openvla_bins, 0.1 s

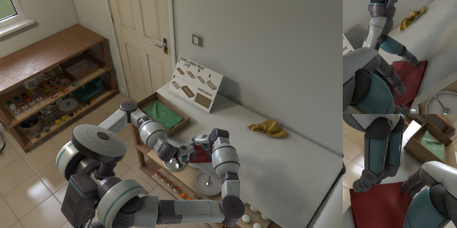R 195 241 1828, 6 71 71, -72 -46 52, 114, tips 22 -9 153, 29 125 154, 6 125 155. L 115 282 1751, 19 60 78, -70 64 -32, 23, tips 22 -37 153, 30 -80 155, 6 -80 154. Base. Camera 2293, -6 -71 -71

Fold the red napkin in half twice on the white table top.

128 128 128 128 128 128 243 128 128 128 128 128 128 128 128 128 128 128 128 130 128 128 44 128 127 128 128 130 128 128 129 128 128 128 128
